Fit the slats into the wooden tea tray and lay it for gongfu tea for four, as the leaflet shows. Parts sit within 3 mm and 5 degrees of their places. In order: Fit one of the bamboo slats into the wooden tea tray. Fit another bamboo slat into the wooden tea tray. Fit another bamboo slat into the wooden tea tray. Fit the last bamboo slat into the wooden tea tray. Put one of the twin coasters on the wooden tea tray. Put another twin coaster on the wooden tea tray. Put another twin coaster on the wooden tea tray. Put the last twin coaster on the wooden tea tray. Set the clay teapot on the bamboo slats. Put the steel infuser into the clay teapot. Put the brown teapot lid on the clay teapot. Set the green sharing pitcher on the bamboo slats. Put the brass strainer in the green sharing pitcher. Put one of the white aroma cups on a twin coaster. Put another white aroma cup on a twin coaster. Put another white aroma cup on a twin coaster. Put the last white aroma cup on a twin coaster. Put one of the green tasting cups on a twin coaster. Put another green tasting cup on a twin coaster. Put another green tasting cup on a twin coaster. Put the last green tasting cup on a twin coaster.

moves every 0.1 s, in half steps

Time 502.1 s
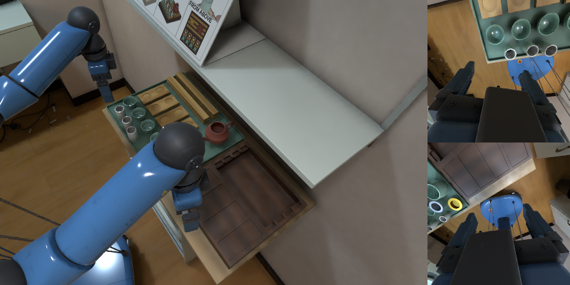C555 R491648311500600500526500404094e432615264 L423667415500600500526500404094e378623351

hold
R500496504
R500492511503498497500
R499480520505496492500
R498466530506494487500
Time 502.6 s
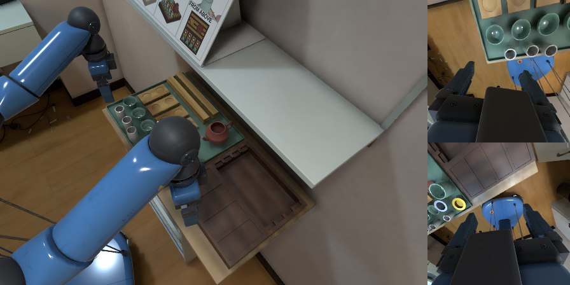C555 R491645314505600503528501404094e431615265 L424667415500600500526500404094e378623351

R496456542508492482500
R491448552509490479500
R491446557509490479500
R492444558511490477500
R491446557511490477500
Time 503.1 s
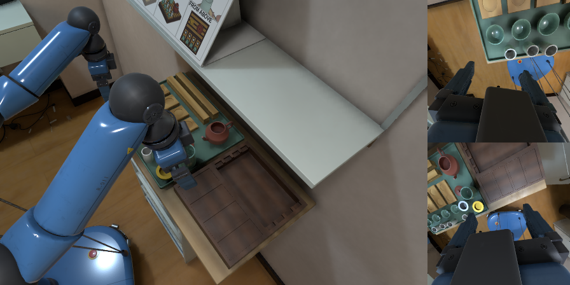C555 R489632328522597512537503407094e429614270 L424667415500600500526500404094e378623351

R491446557511490479500
R494444558511490479500
R494442558511490479500
R491442557511490479500
R492442558511488479500
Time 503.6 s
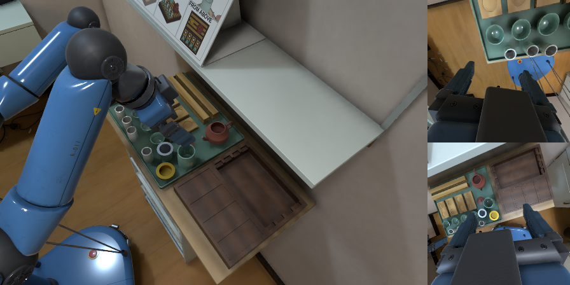C555 R487615345541587526547504412094e427612276 L424667415500600500526500404094e378623351

R494442558511488477500
R493440556513490476500
R493440556513490478500
R494442558511490479500
R492444558511490477500
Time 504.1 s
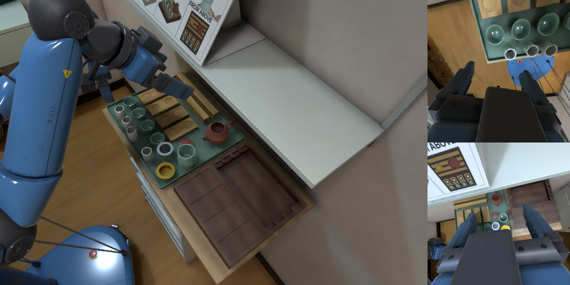C555 R485598361555573540557502418094e425608284 L424667415500600500526500404094e378623351

R491448557511490477500
R499454560511494479500
R509462565512498481500
R517474564513500483500
R521482558512502485500
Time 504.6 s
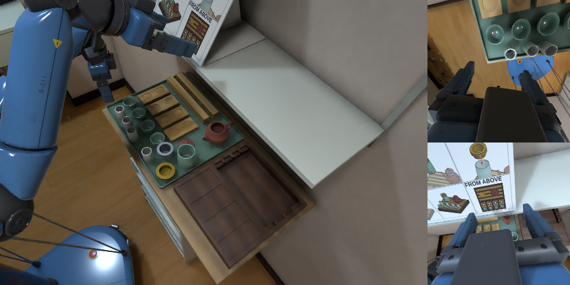C555 R487588378566558548559500420094e424604292 L423667415500600500526500404094e378623351

R520486544509502488500
R512490527506502493500
R507494514
hold
hold
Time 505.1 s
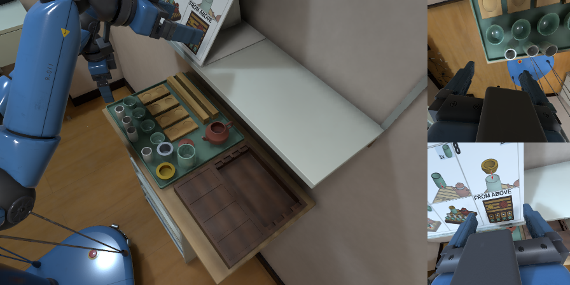C555 R489586384569553549558500419094e424602295 L424667415500600500526500404094e378623351

hold
hold
R495502493500498500500 L500498500500502500500
R490502484498496501500 L502498499500504500500
R480504469497494503500 L506500498500506500500
R470504453497490503500 L508500497500510500494
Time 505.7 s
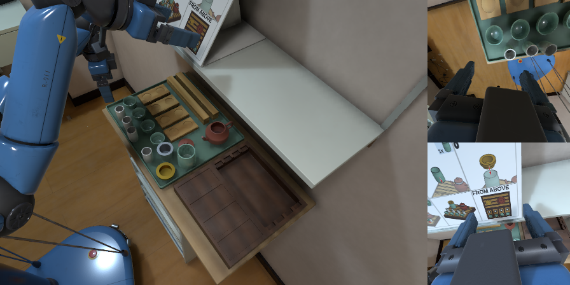C555 R487587381567554551561500420094e423604292 L424667415500600500524500403094e378623351

R462506437496486506500 L509498497500514500500
R460508425494484507500 L511496496500518500490
R467516423492482507500 L513498495500522500500
R479524425492478507500 L515500494500524500496
R495532436493474505500 L518500496500524500500
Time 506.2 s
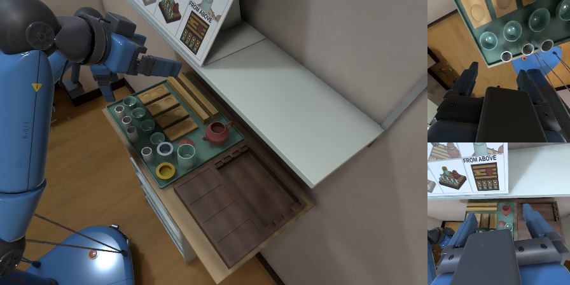C555 R478590361555561558573499432094e421613278 L427667414500600500505500400080e379623352

R512542445493470505500 L520498497500524500496
R524546449492468503500 L520496497500524500500
R529546451494468502500 L520496497500524500496
R531544452494468502500 L518496498500524500500
R530544453492468503500 L518496498500524500496
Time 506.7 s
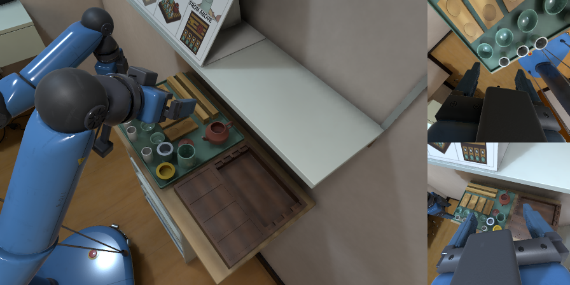C555 R484603347534565568590498457094e423617264 L433666413500600500482500402072e382622354

R531542450492468503500 L516498498500524500500
R533542450494468502500 L516498498499526498496
R533542450494468502500 L518498496499526498500
R530546448494468500500 L518500496500524500496
R530546448494468500500 L518498496500524500500
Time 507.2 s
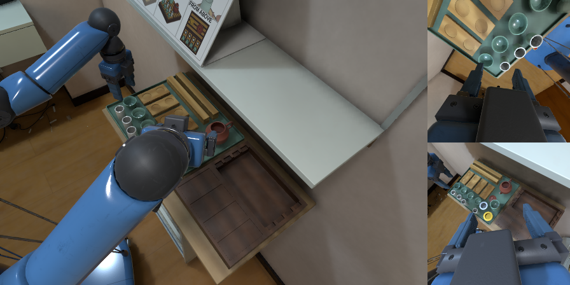C555 R493615333511570571599498487094e429617257 L438666413500600500459500409060e384622356

R532544448492468503500 L516496498500524500496
R533544450492468503500 L518496498500524500500
R532546454494468500500 L518498496500524500496
R532544460494468500500 L518498496500524500500
R531542467496468500500 L518498496500524500496
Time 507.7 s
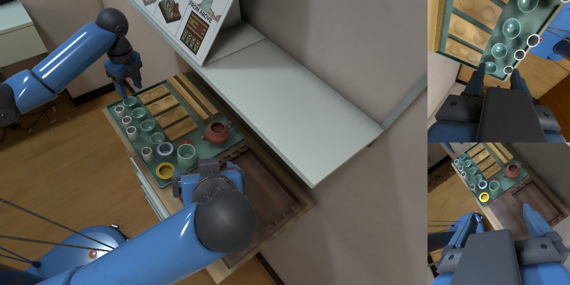C555 R502628320488574566598499519094e439614255 L443665412500600500439500421052e386621357

R532540476496468500500 L518500496500524500500
R534540481496468500500 L516500498500524500496
R537538484497468497500 L516498498500522500500
R536538487497470497500 L515498499499520498500
R528530490497474499500 L510498498499516498500
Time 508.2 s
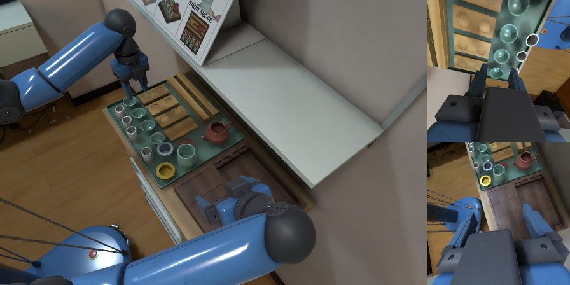C555 R511639315469576558588499548094e454605257 L448665411500600500423500436044e389621359

R521522492497480499500 L506498500500510500500
R512516493497486499500 L506498498500506500500
R507510495497492499500 L504498499500504500503
R504504499499496498500
L500500500
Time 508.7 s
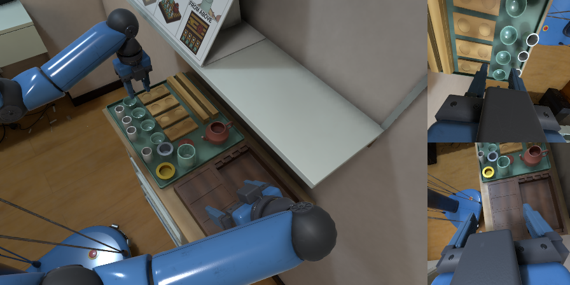C555 R515643313462576552581500559094e460599259 L449664411500600500419500441044e390620359

hold
L500500500500500500503
L500498500500500500495
hold
hold
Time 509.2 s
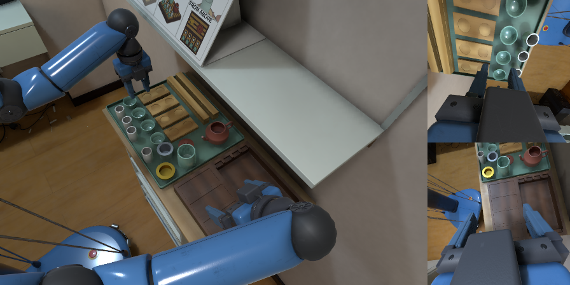C555 R515643314463577552581499559094e460599259 L449664411500600500419500441042e390620359

hold
L497500499
L496500500 B501499500
L494500502 B502499500
L492500503 B503498500
L491500503 B505497500
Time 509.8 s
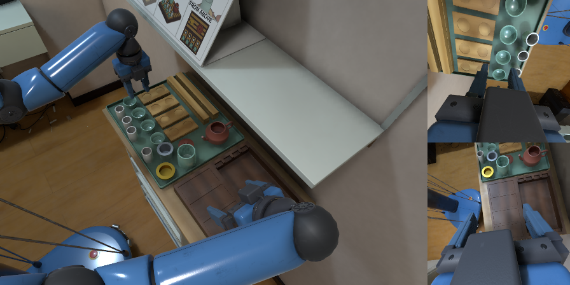C555 R516643313463577552581499559094e461599259 L449665411500600500419500441042e390621359

L488500502 B506496500
L486500503 B506496500
L482500504 B507496500
L481498505 B509495500
L479500508 B510494500
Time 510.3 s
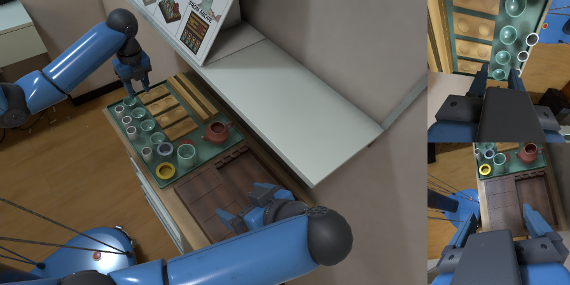C555 R520643312463577552581499559094e466599257 L449664411500600500419500441042e392621356

L479500508 B510493500
L477500506 B510493500
L473500508 B511493500
L471498508 B512493500
L471498508 B513492500
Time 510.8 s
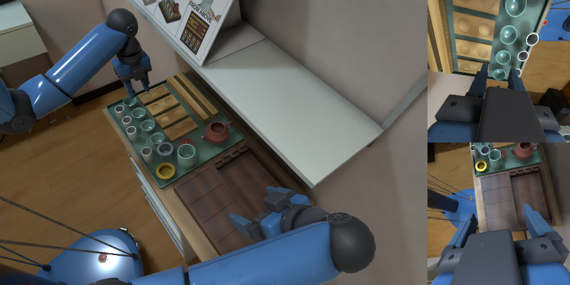C555 R527643310463576552581499559094e473599255 L449664411500600500419500441042e396622353

L471500508 B513492500
L471500508 B514492500
L469500509 B514491500
L469500509 B514491500
R499500498 L469500507 B514491500
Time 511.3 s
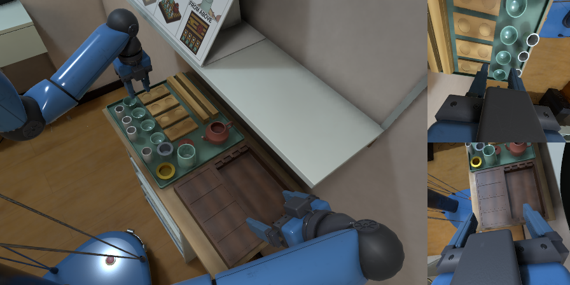C555 R536643307462576552581499559094e481599253 L449665411500600500419500441042e402622348

L467498510 B514491500
L467500510 B514491500
L469500509 B513492500
L469500509 B513492500
L471500508 B513492500
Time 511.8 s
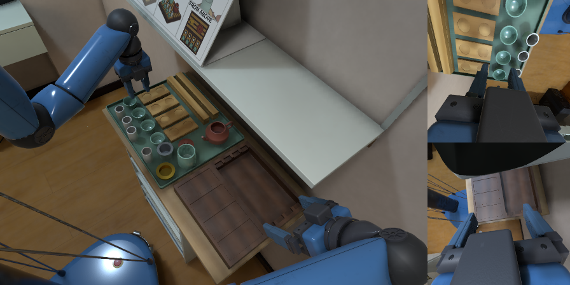C555 R545643304463576552581499559094e490599250 L449665411500600500419500441042e408623344

L471500508 B513492500
L473498508 B512492500
L473498508 B512493500
L475500507 B511493500
L477500506 B510494500
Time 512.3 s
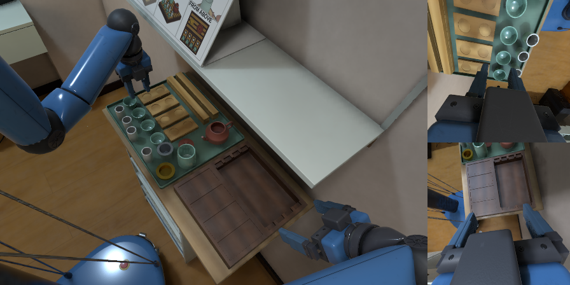C555 R552643302462576552581500559094e497599248 L449665411500600500419500441042e414623341

L479500506 B509494500
L481500507 B509495500
L483500506 B508495500
L485498506 B506496500
L486498503 B505496500
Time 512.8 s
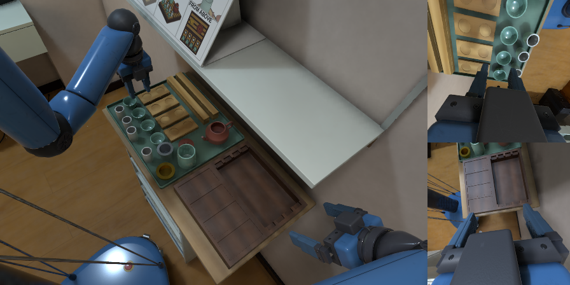C555 R557643301462576552581500559094e502599246 L449664411500600500419500441042e418623339

L488500502 B505497500
L492500501
L496500501 B502499500
L496500501
hold
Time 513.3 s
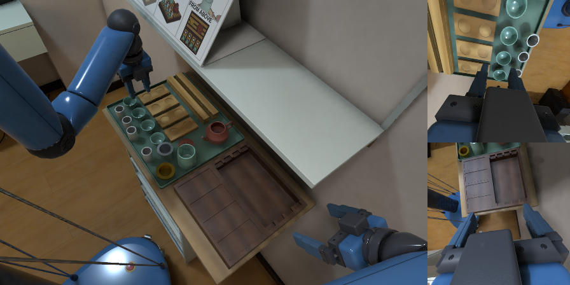C555 R558643300462576552581499559094e504599246 L449665411500600500419500441042e420623338

hold
hold
R500504500 L500504500
R500518500e500518500 L500518500e500518500
R500536500e500536500 L500536500e500536500
R500546500e500544500 L500546500e499544498
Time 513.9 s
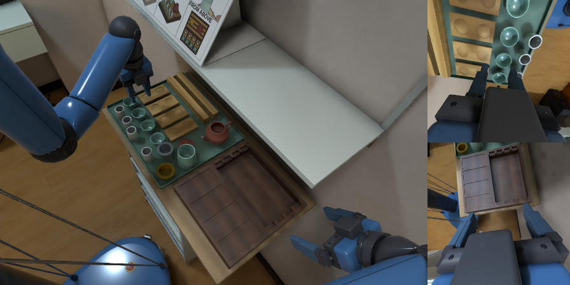C555 R558649300462577552581500559094e504603246 L449670411500600500419500441042e420627338

R500548500e500542500 L500548500e499542498
R500544500e500540500 L500544500e499540498
R500534500e500540500 L500534500e500540500
R500518500e500534500 L500520500e501534502
hold
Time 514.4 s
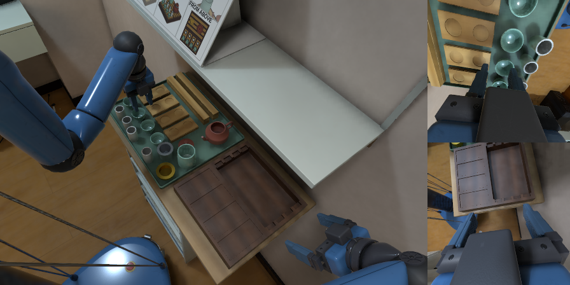C555 R558658300463577552581499559094e504614246 L449680411500600500419500441042e420638338

hold
hold
hold
hold
L506500504
L516500509500500500497
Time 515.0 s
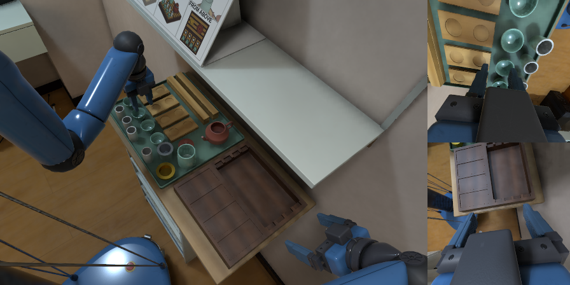C555 R558658300463577552581499559094e504614246 L449680411500600500419500441042e420638339

L531502516500500500507
L547504523500500500504
L558506530
L561508533500500500505
L562508535
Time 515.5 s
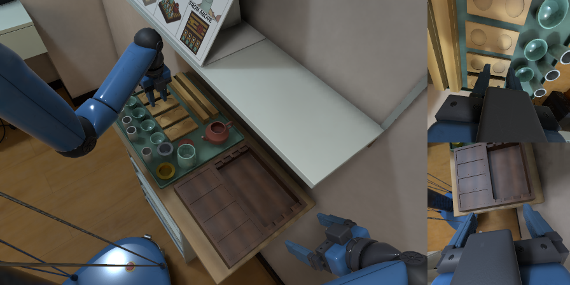C555 R558658300463577552581499559094e504614246 L463681418499600500419499441034e426636349

L560506535499500498497
L557506534
L554508531502500499500
L548510525
L539512520
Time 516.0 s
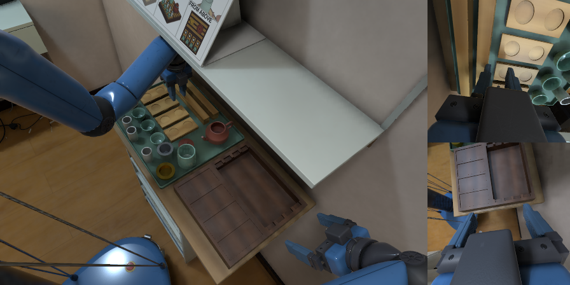C555 R558658300463577552581499559094e504614246 L478684427499600500419499441031e436632360

L530512517
L524508514
L519506512
L516504509
L508504504
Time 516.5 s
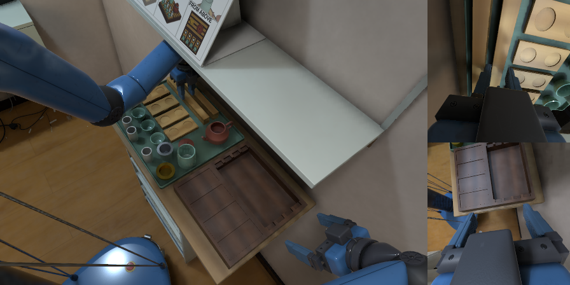C555 R558658300463577552581499559094e504614246 L485686431499600500419499441031e440629365

hold
hold
L500498500
L500500500
L500506500
L498512501
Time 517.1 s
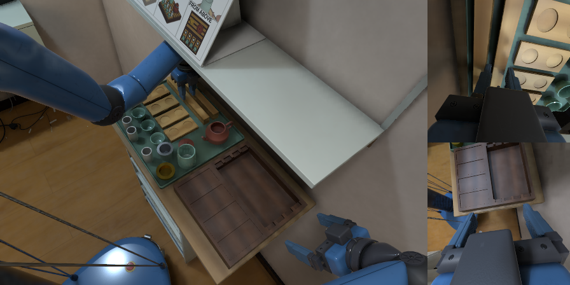C555 R558658300463577552581499559094e504614246 L485687431500600500419500441031e440628365

L497514499
L499514498499500498500
L499508498
hold
hold
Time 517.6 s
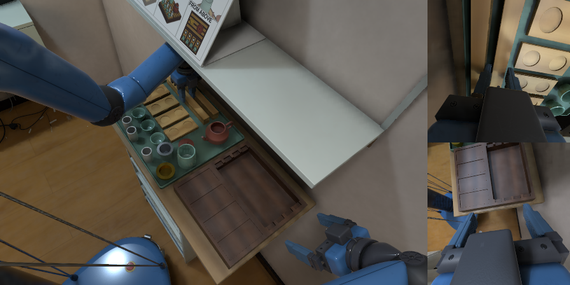C555 R558658300463577552581499559094e504614246 L485690431500600500419500441031e440629365

L500500500500500500495
hold
hold
L500500500500500500495
hold
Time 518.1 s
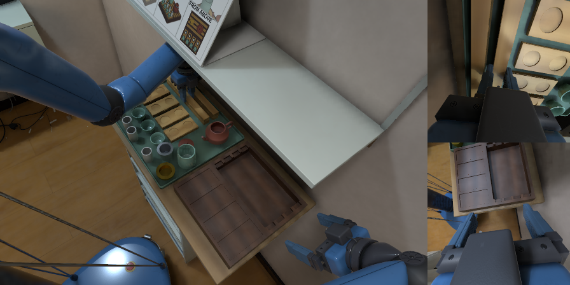C555 R558658300463577552581499559094e504614246 L485690431500600500419500441023e440629365

L499498498500500500495
hold
L500500500
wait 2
L498492501
L497484499
L499478498503500497500
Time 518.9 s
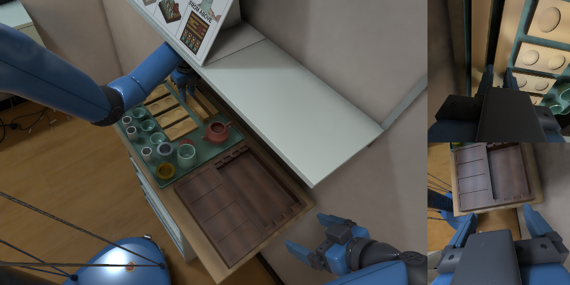C555 R558658300463577552581499559094e504614246 L485688430500600500419500441023e440629364

L499476496506500493500
L500474494510500486500
L501474491514500480500
L498474490515500477500
L498474490517500477500
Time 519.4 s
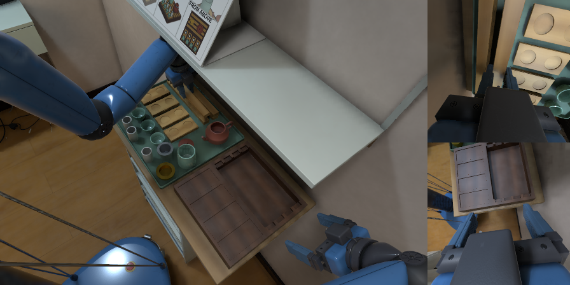C555 R558658300462576552581500559094e504614246 L485681429515598510420518442023e433633356

L501472487517500477500
L504474482515500477500
L517482464512500485500
L532490448506500493500
L541494438501500497500
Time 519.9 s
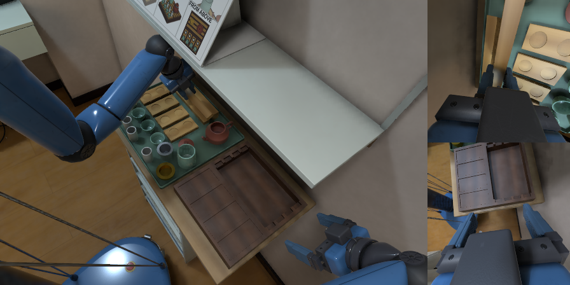C555 R558658300463577552581499559094e504614246 L489676421530593522425537446023e426637344

L544498435
L544498435
L544498435
L545498437
L545498437
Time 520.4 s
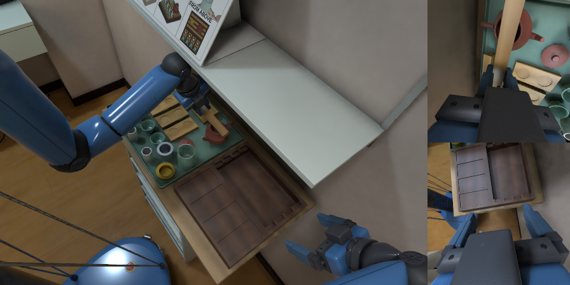C555 R558658300463577552581499559094e504614246 L501675403530593522425538445023e425638338

L547496438
L551496441
L552498445
L552498445
L551500441
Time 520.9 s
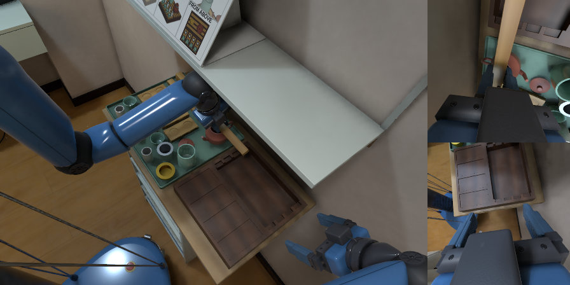C555 R558658300463577552581499559094e504614246 L516675386530593522425538445023e428637337

L547502438
L548500440
L551496441
L551498443
L552500445498500501500
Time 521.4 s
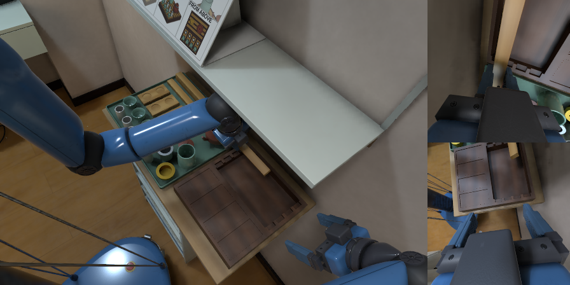C555 R558658300463577552581499559094e504614246 L530675370530593522425538445023e436636336

L551504447495500504500
L549506452493500509500
L542512463487500517500
L539516473482502521500
L537518478483502523500
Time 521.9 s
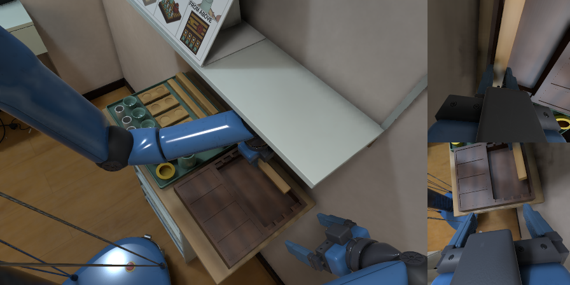C555 R558658300463577552581499559094e504614246 L541678359521597515422526443023e453630337

L535516479483500523500
L530512478485500518500
L524510483488500515500
L516510486493500509500
L509508490496500506500
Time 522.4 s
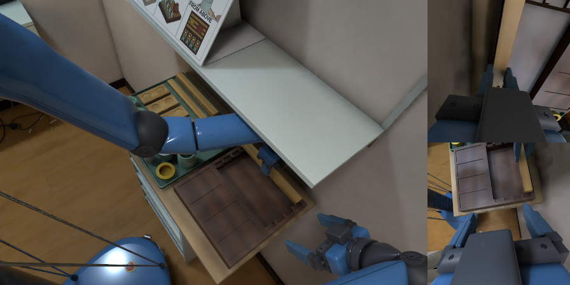C555 R559658300463577552581499559094e504614246 L550682353502600501419502441023e470621340

L504508494497500503500
L503508497
L501504497
hold
hold
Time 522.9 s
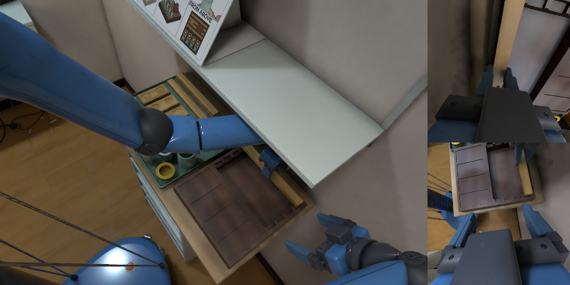C555 R558658300463576552581499559094e504614246 L551684352500600500419500441023e472619340

L500500500
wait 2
L500500500
L499504498
L499506498
L499504498501500502500
L499502498
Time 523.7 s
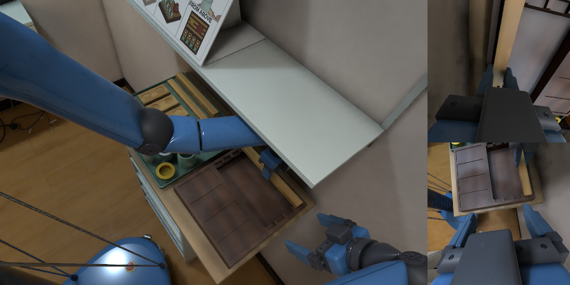C555 R558658300463576552581499559094e504614246 L551686352500600500419500441023e472619340

hold
hold
hold
L498500501
L496502501
L498502501497498499500
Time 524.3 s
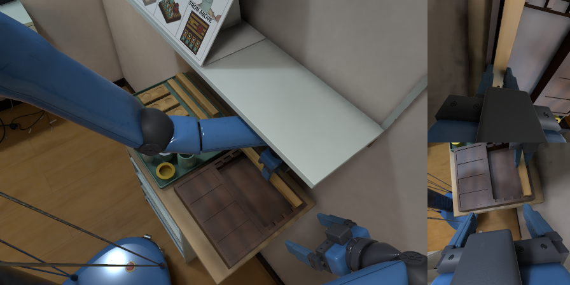C555 R558658300463576552581499559094e504614246 L551686352500600500419500441023e472619340

L499502498
L497504499500500500500
L498506501
L498506501
hold
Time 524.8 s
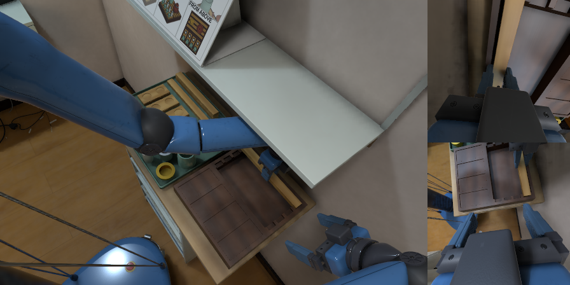C555 R559658300463576552581499559094e504614246 L551687352500600500419500441023e472619340

hold
hold
L499500498
hold
L501500497
L499502498
hold
hold
L500504500
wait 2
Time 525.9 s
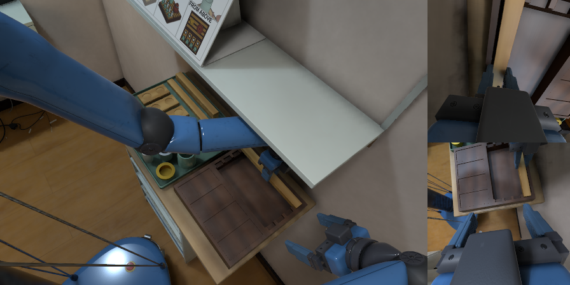C555 R558658300463577552581499559094e504614246 L551688352500600499419500441023e472619340

hold
hold
L498504501
L498506501500500500500
L498510501
L498514501
